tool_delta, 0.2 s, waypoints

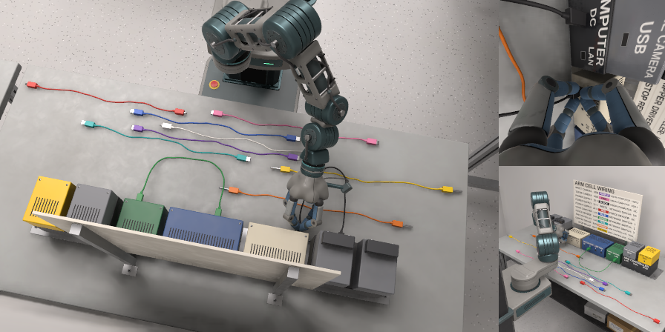R 149 1189 254, -14 69 -71, -78 -51 -35, 9, tips 0 -20 156, 9 0 151, 0 8 151, -19 0 156. Base. Camera 1248, 1 94 34, 100 -1 0

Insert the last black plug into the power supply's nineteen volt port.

R506508509500500500491t500524486i477500483m500477483r535500475 B500500499
